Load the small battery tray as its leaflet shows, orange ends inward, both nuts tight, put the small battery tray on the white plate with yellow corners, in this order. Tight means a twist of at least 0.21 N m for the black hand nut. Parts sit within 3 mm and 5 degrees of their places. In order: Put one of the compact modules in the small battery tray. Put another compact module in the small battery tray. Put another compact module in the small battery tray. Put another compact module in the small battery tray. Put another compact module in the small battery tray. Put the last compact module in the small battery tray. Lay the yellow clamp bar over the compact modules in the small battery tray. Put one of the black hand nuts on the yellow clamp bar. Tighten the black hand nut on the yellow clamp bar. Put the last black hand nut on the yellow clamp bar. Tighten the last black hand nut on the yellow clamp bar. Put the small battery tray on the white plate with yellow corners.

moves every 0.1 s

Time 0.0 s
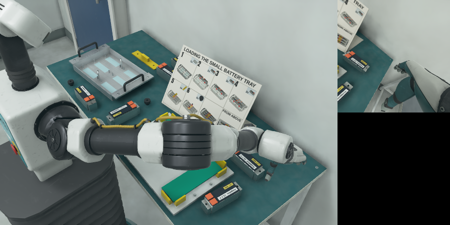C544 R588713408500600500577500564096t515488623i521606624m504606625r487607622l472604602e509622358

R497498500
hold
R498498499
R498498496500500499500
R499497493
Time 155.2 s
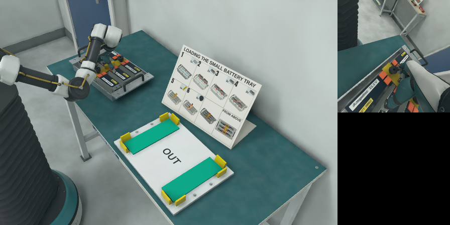C544 R421753593513599492416515552074t515488623i514611621m506544574r490540566l478539559e402724520

R515498493i501495502
R513499486i502494502
R506499482
R498499480i504498501
R489498483i504503500
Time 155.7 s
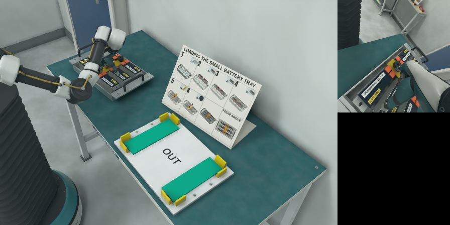C544 R425753586513599492416515553069t515488623i515600626m506544574r490540566l478539559e406721513

R484498488i501505498
R482498497i500506498
R482498505i499507498
R486498512i499509497
R491498517i497509497
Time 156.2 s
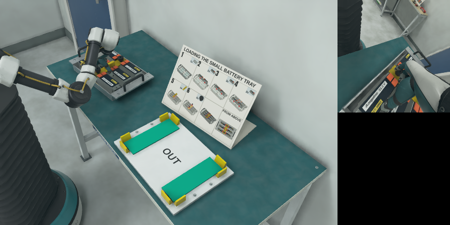C544 R418753587513599492416515552071t515488623i518603625m506544574r490540566l478539559e405723510

R499498519i497507497
R506498517
R513498511i496500499
R516499504
R516498495i498496501
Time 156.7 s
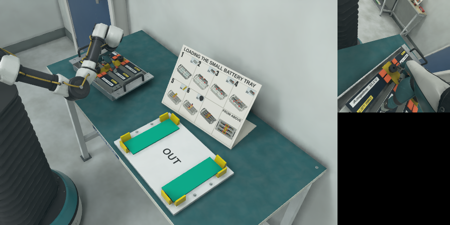C544 R423753593513599492416515552075t515488623i513611621m506544574r490540566l478539559e402724520

R512498490i500495502
R507498490i501493503
R502498494i503492504
Ri504493503
Ri505494502
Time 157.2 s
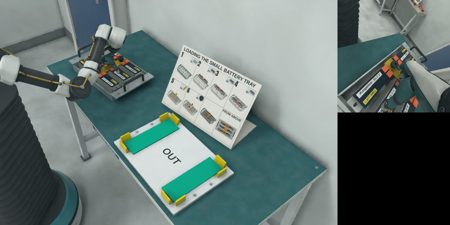C544 R426753590513599492417515553071t515488623i512604623m506544574r490540566l478539559e404722518

Ri505495502
R497499498i505496502
R497499495500502500500i504496502
R497499493500504500500i503497501
R496498493500504500500
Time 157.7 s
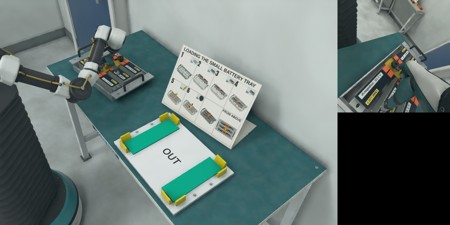C544 R426753589513599492419515556068t515488623i517597626m506544574r490540566l478539559e405722515

R496498493500504500500i501501500
R496498494500504500500i498507498
R497498493500505500500i498508498
R497498493500505500500i498508497
R496498494i499508497
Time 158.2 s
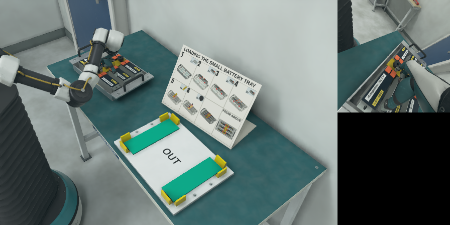C544 R425753585512599490424516563070t515488623i514602625m506544574r490540566l478539559e408720508

R494498495500500500500i500508497
R493498496500497500500
R492498496500495500500i502509497
R491498497500494501500
R491498499500494501500i502507497
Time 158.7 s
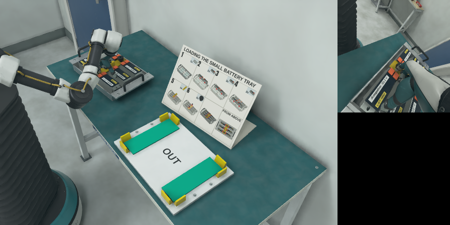C544 R423753583513599491420516558070t515488623i514601624m506544574r490540566l478539559e409719505

R491498502500495500500i502507498
R491498503501495500500i502506498
R491498504501495500500i501504499
R492498504
R494498505500500500500i498499501
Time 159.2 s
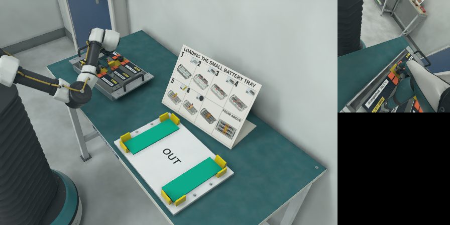C544 R419753585514599492416516553070t515488623i518601624m506544574r490540566l478539559e407721507

R494498505500502500500
R494498505500503500500i497499500
R494499505500503500500
R495499506500505500500i497502499
R496499508501508500500i496504499
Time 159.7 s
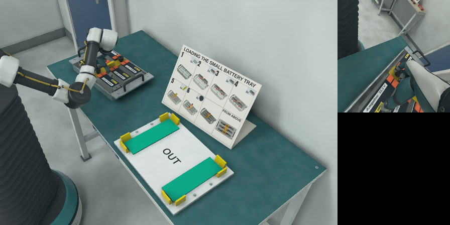C544 R417753586512599491419516557067t515488623i519595626m506544574r490540566l478539559e406723509

R496499509501511500500
R498499509501513499500
R502499508500516499500
R506498506500518499500i495497500
R508498502500515499500i494493501
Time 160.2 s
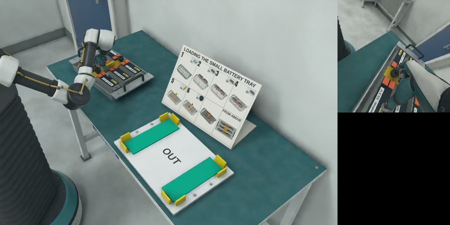C544 R416753590510599488434515574072t515488623i516606623m506544574r490540566l478539559e405724508

R509498499500510499500i494491502
R508498496500507499500i496489502
R507499496500506499500i500488503
R506499495i501488503
R505498494500500500500i502489503
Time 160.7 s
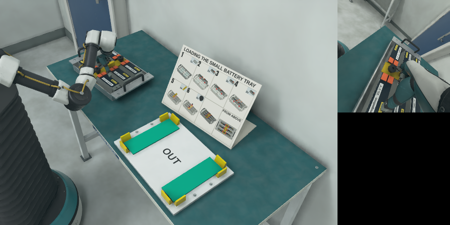C544 R420753589509599488442515580068t515488623i511598625m506544574r490540566l478539559e407722505

R504498494500498500500i502491502
R503499494i503494501
R504499494500498500500i503497501
R504498495500496500500i503506500
R503498495500493500500i501513498
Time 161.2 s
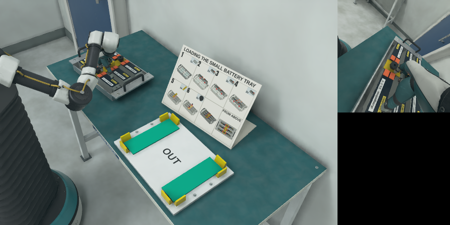C544 R423753586509599488438515577067t515488623i515595626m506544574r490540566l478539559e409719502

R502498495500492499500i501512497
R501498495500491500500i501509497
R499498495500489500500i502508497
R496498495500485500500
R493498496500484500500i502509497
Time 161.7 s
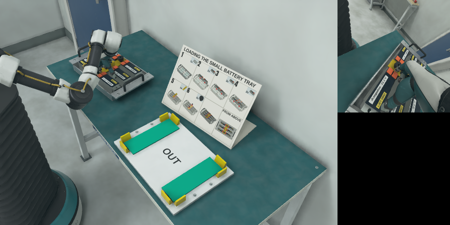C544 R423753584512599490426515565069t515488623i515601625m506544574r490540566l478539559e409718503

R492498499500488500500i501510496
R492498501500492500500i502512496
R491498503500495500500i502513495
R492498503500495500500i500512495
R492498504
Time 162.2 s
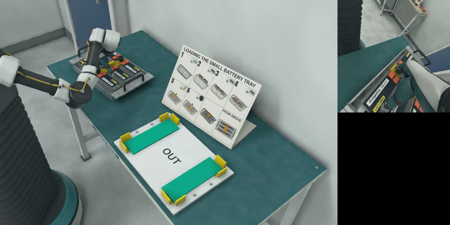C544 R420753584513599492416516553073t515488623i518607623m506544574r490540566l478539559e407721507

R494499504500500500500i498508496
R494499505500502500500i497505497
R494498504500503500500i497503498
R494498504i497502499
R495498504500504500500i497502499
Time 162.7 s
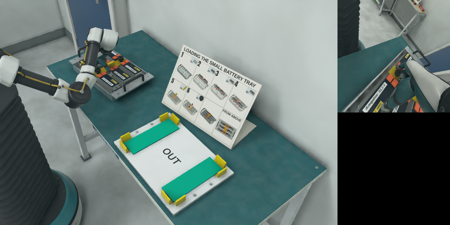C544 R418753586513599491418516554074t515488623i516609622m506544574r490540566l478539559e406723509

R495498505500507500500i497501499
R496498506500510500500i498499500
R497499505501512500500i499497501
R500499504500515500500i500497501
R502498503500516499500i500496502
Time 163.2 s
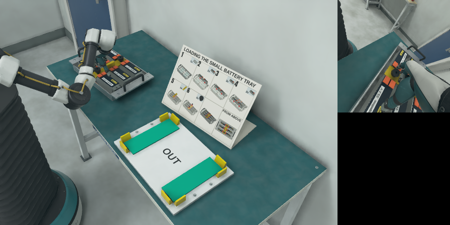C544 R417753589510599489431515570074t515488623i514610622m506544574r490540566l478539559e405724508

R504498501500514499500i500495502
R505498499500509500500
R506499498500506500500i500495502
R506499497500505500500i500493502
R506499496i500492503
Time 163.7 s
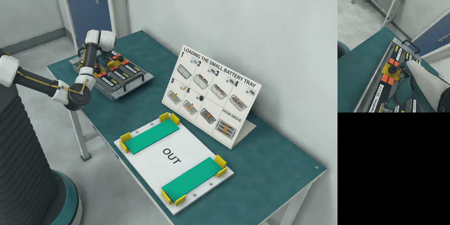C544 R419753589509599488441515579073t515488623i514609622m506544574r490540566l478539559e406722505

R505499495
R504499494500499499500i501492503
R504499493500498499500i502492503
R504499493500497500500i502492503
R504499493499496500500i503492503
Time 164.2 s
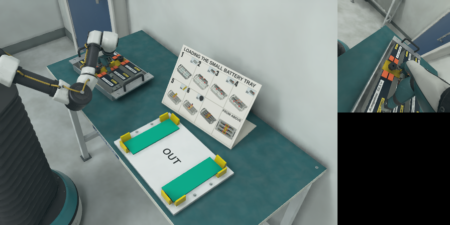C544 R422752588510599489441515579073t515488623i513607623m506544574r490540566l478539559e408720503

R502499493499493500500
R501499493500491500500i504495502
R501498492500490500500
R499498491499488500500i506496502
R495498492499484500500
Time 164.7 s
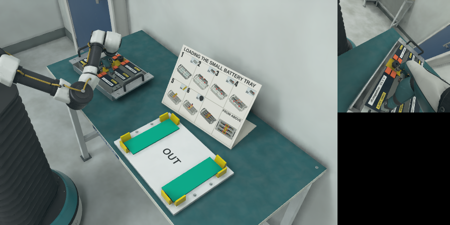C544 R424753584512599489429516569069t515488623i516600626m506544574r490540566l478539559e410718502

R493498495500482500500i503501500
R493498499500486500500i499504498
R494499501500492500500i498505498
R493499502500495500500i497505498
R493498502500495500500i498508497
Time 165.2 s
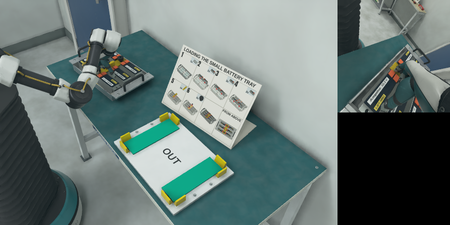C544 R421753584513599492418516555068t515488623i516598626m506544574r490540566l478539559e408720506

R492498503i498510497
R492498504i498510496
R493498505500501500500i498507497
R494498505500503500500i497506497
R493498506
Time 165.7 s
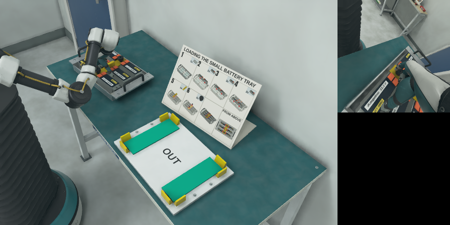C544 R419753585513599491417516554071t515488623i517603624m506544574r490540566l478539559e406722509

R493498507501504500500i497506497
R494498508501507500500i496505498
R496498507500511500500i497498500
R497498506500512500500i498494502
R500499504500514500500i499492503
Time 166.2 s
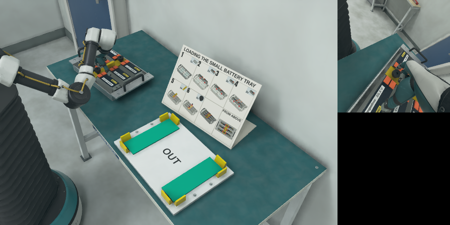C544 R416752589512599490425516565073t515488623i514607622m506544574r490540566l478539559e405724509

R502499503501516500500i500491503
R505499501501515499500i499489503
R507499499500511499500i499487503
R507499497499507500500i500487504
R508499496499506500500i500485504
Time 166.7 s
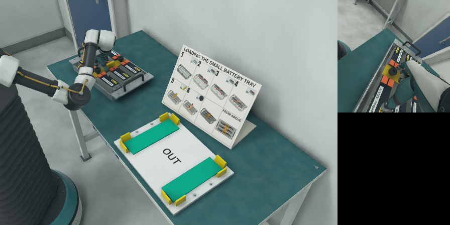C544 R418752590509599488439515578073t515488623i515607623m506544574r490540566l478539559e406723506

R508499495500505499500
R508499493500502499500
R506499493499499499500
R504499493499498499500i503490503
R503498494500497500500i503495501
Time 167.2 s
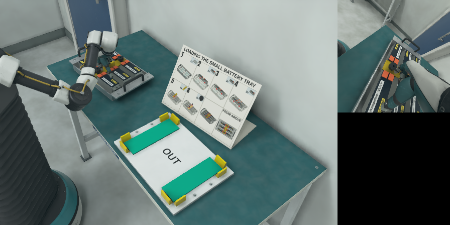C544 R422753587510599488441516579065t515488623i514592627m506544574r490540566l478539559e408721504

R502498495500497500500i502499500
R501499497i501507499
Ri500513497
Ri500512497
Ri500513496
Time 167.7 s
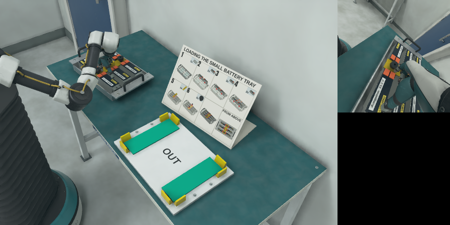C544 R423753586510599488439516578068t515488623i515597626m506544574r490540566l478539559e409719502

Ri500513496
Ri500514495
Ri500515494
Ri500516494
Ri500517493
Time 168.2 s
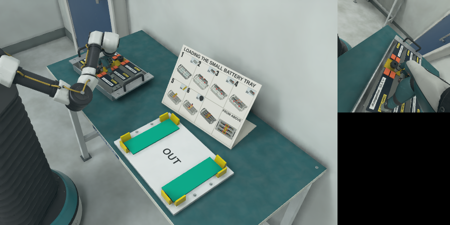C544 R423753586510599487439516578069t515488623i515599625m506544574r490540566l478539559e409719502

Ri500515495
hold
Ri503507498
R497498500i504501500
Ri504498501
Ri504496502
R498497498i504494503
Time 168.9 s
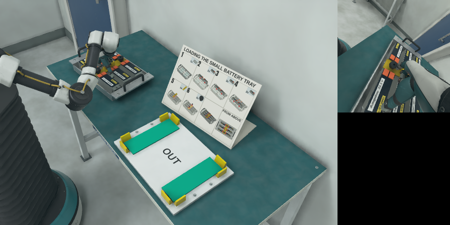C544 R423753587510599488440515578072t515488623i514607622m506544574r490540566l478539559e409719503

R502492493i504492503
R502488490500497501500i504491503
R492489499502491503500i503493502
R482494511504487504500i499502500
R478498517504486505500i498507498
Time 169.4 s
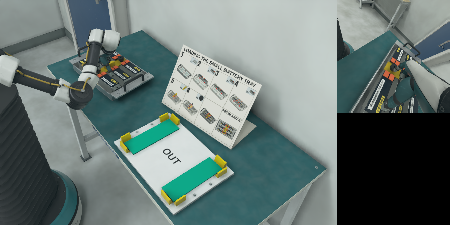C544 R421749587508599492432511572068t515488623i517598626m506544574r490540566l478539559e410718503

R481500515503487504500i498508498
R483501513503489504500
R484502511503490504500
R485505510503490503500
R486507509503491503500
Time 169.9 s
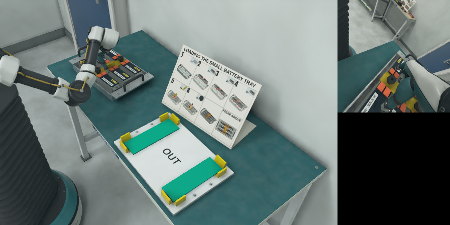C544 R412751594502600498418502557072t515488623i516606624m506544574r490540566l478539559e404724513

R490506506
R495503503501498501500
hold
hold
hold
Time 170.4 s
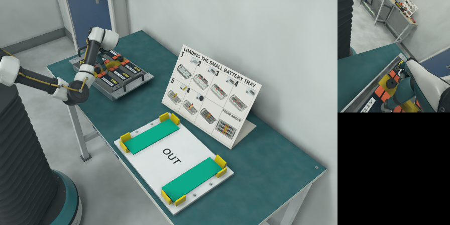C544 R410754596500600500415500553072t515488623i516606624m506544574r490540566l478539559e402726516

R499497500t500512502i499494502
R498497501t500517502i499488502
Rt500515501i500489501
R498499500t500510500i500489500
R499500500t500510500i500490500
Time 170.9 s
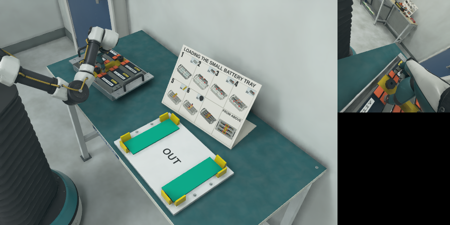C544 R409753596500600500415500553045t515507625i515590626m506544574r490540566l478539559e401726516

R499501500t500513500i500489500
R499500499t500511500i500489500
Rt500507500i500489500
Rt500501500i500495500
Rt500502500i500496500
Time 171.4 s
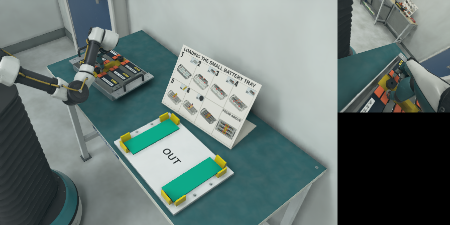C544 R410754596500600500415500553026t515519625i515575626m506544574r490540566l478539559e401727516

Rt500504499i500494499m500500499
R499499500t500510500i500488500m500499500
R499500500500501500500t500512500i500488500m500500501
R499500499500503500500t501509498i501491498m500500499r500500499l501500499
R499499499500503499500t502520493i503482493m500500497r500500497l501500497
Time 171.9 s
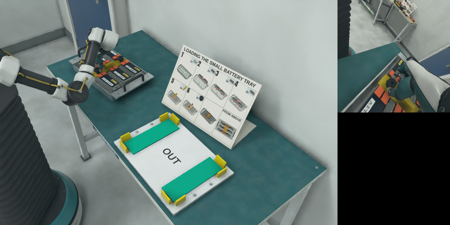C544 R410754596500600500417500555014t514526625i515567626m506544574r490540565l479539559e401727516

R499499499500505499500t503528489i504474489
R498499500500508500500i505473489m500500497r500500497l501500497
R499498499500512500500t504528489m500500497r500500497
R498498499500515500500t505528490i503473489m500500497l500500498
R497498499500517500500t507527490m500500497r500500497l500500498
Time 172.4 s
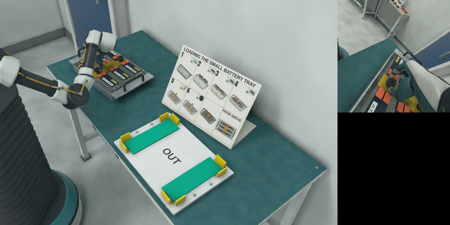C544 R410755596500600499428500570011t510528623i524565625m506543568r490540561l479539555e402727511

R497498499500518500500
R498498500501518500500t512528490m500500497r500501497l500501498
R498498500500518500500
R498498500500518500500t514528489m500500497l500501498
R498498500500518500500
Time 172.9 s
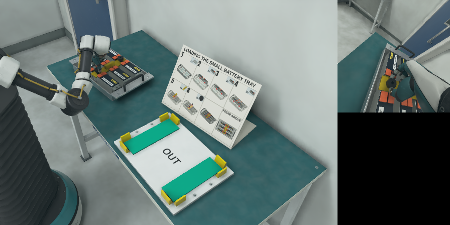C544 R410755596500600500453500588011t510528623i522565625m506543564r490541557l479540552e403727503

R498498500500519500500t515529489i498473488m500501498r499501499l500501499
R498498500500519500500
R498498500500519499500t516529488m500501499r500502499l500501499
R498498500500518499500
R498498500500518500500t517529488
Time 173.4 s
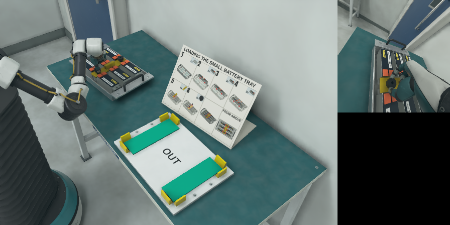C544 R410755596500600500483500598012t511528623i522565625m506545563r490543556l478542551e402729498

R498498500500519500500
R498498500500516500500t518530488
R498498500500512500500
R498498500500509500500
R498498500500507499500
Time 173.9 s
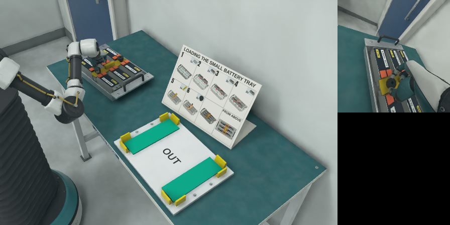C544 R410755596499600500504500600012t511528623i522565625m506545563r490543556l478542550e398733498

R498498500500507499500
R498498500500507500500
R499498500500498500500
hold
hold
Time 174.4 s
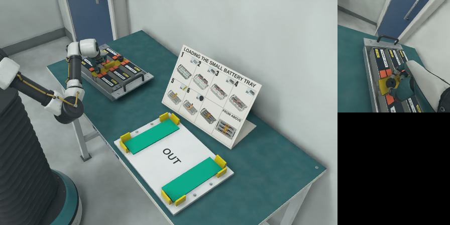C544 R410755596500600500504500600012t512527624i522565625m506545563r490543556l478542550e397733498

hold
hold
R497498500500506500500
R496498501500511500500
R497498501500514500500
R497498501500514500500
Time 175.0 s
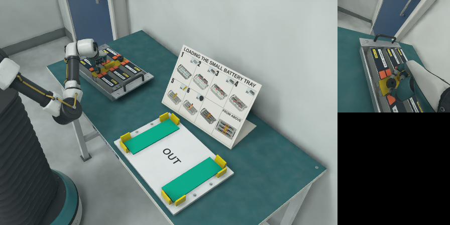C544 R410755596500600500515500599012t511527623i522565625m506545563r490543556l478542550e394736499

R497498501500510500500
hold
Rt507529488i500472488
Rt490511496i500478490
Rt490501502
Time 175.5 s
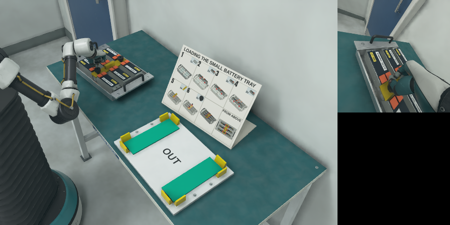C544 R408755599499600501522500597000t527556613i517555622m506545562r490543556l478542550e391739502

R503496492t492496504i503485494m500500501l500500501
R503494493t492483507i501499499m500500502r500499502l501498502
R504492494t490468510i499514502m500499507r500498505l501498504
R503489495i498519501m500499510r500498509l500498505
R501493496499498500500t493467505i498519501l500499504
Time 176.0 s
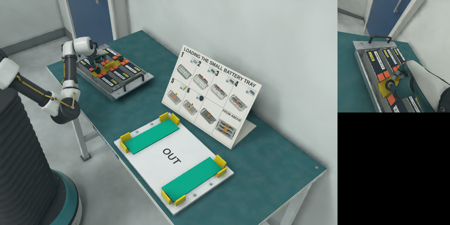C544 R409752596500600500523500597009t518532623i516569625m506543569r490540561l479539555e393737500

R499496500500492500500t496477501i499509500m500500505
R499497501500482499500t499491500i500502500l501500502
R498499501500470499500t500501500
R499499500500460500500l500500502
R500498499500453500500i500499500
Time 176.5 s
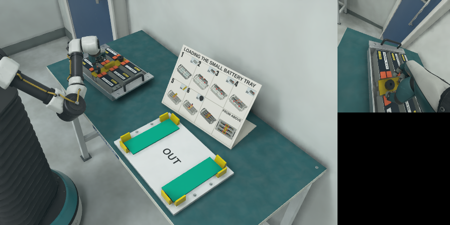C544 R409752596500600500485500599030t515515624i515578625m506543574r490540566l479539558e402729498

R500497499501451500500
R499497500501453500500l500500501
R498498501501460501500
R498498501501470501500
R498500500501480500500
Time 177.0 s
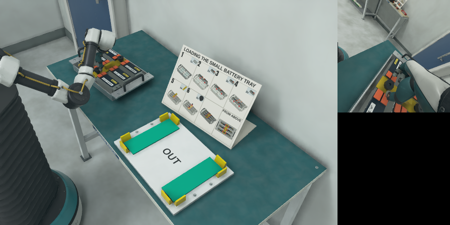C544 R409752597500600501423499564029t515516624i515577625m506543574r490540566l478539560e403725512

R499503499500488499500
R499505498500494500500
R499503499500497500500
hold
hold
